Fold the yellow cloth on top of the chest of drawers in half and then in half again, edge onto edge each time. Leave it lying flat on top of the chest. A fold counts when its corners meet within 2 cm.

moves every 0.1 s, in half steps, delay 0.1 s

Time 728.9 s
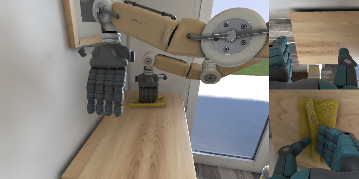C522 R521613484500598519502519402024t500474681i543523684m514523684r486523684l457523684e601559447 L482560378500600500521500598156t500597680i543407683m514407683r486407683l457407683e549510329

R500444547t500498500i500502500m500502500r500502500l500502500 L510498490
R492412524499506506500t500496500i500504500m500504500r500504500l500504500
R482390503496518513500t500498500i500502500m500502500r500502500l500502500
R478394492493536519500t500494500i500506500m500506500r500506500l500506500
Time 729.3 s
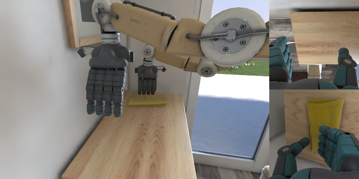C522 R519600493497598518498518402028t500472681i543526684m514526684r486526684l457526684e599551454 L482560378500600500521500598156t500597680i543407683m514407683r486407683l457407683e549510329

R477416486490554522500t500498500i500501500m500501500r500501500l500501500
R481442483485562521500t500493500i500506500m500506500r500506500l500506500
R483454483483564517500t500498500i500501500m500501500r500501500l500501500
R488464480482566515500t500493500i500506500m500506500r500506500l500506500
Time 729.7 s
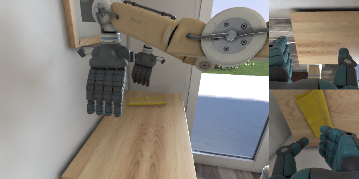C522 R514584490488598513457507410037t500468681i543530684m514530684r486530684l457530684e598544458 L482560378500600500521500598156t500597680i543407683m514407683r486407683l457407683e549510329

R490468477482566513500
R492476477480564512500
R492478475479564510500
R494482475479564508500
